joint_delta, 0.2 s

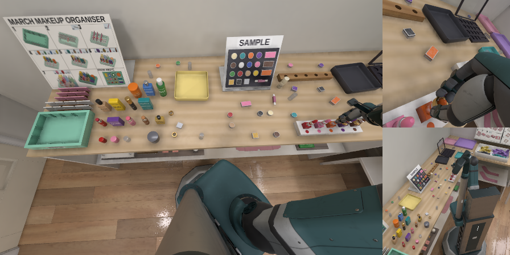R joints 1 19 108 16 4, 629 8 84, 1 4 -100, 100 -7 1, 14, tips 15 30 125, 21 59 126, 4 60 125. Torso joints 480. Base. Head 52 69. Camera -25 217 606, 23 28 -93, 78 -62 0

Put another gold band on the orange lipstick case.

R500503502495500486t503519494i499486495m500496498 B500500500
